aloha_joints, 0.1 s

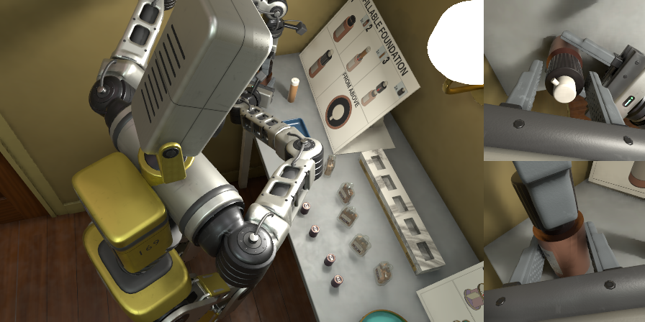R joints 76 -18 -112 65 -1 -56 -74, 531 246 38, 86 45 -26, 46 -89 0, 45. L joints 117 35 -128 78 -63 75 163, 528 244 101, 0 0 -100, -76 -65 0, 50. Torso joints 319. Base. Camera -140 -389 943, 38 40 -83, 78 -63 5
[2.038, 0.610, -2.227, 1.364, -1.106, 1.308, 2.849, 0.45, 1.329, -0.312, -1.954, 1.139, -0.015, -0.979, -1.291, 0.40, 0.319, 0.000, 0.000, 0.000]

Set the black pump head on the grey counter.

[2.016, 0.622, -2.188, 1.363, -1.135, 1.328, 2.571, 0.45, 1.330, -0.312, -1.954, 1.139, -0.013, -0.979, -1.293, 0.31, 0.319, 0.000, 0.000, 0.000]
